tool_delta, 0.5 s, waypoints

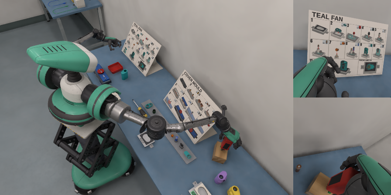R 482 1057 549, -1 100 0, 93 1 -36, 64, tips 15 7 124, 21 85 125, 4 87 125, -12 88 121, -28 91 109. L -243 1096 1438, 47 68 -56, -76 0 -65, 30, tips 16 -16 107, 16 -78 108, 6 -43 74, -10 -40 66, -22 -39 59. Base. Camera 1237, 1 77 63, 100 -1 0

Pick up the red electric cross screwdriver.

R501500500500500500484t500508500i500491500m500490500r500490500l500495501 L500500500500499500501t500500500i500500500m500500500r500500499l500500500 B500500500
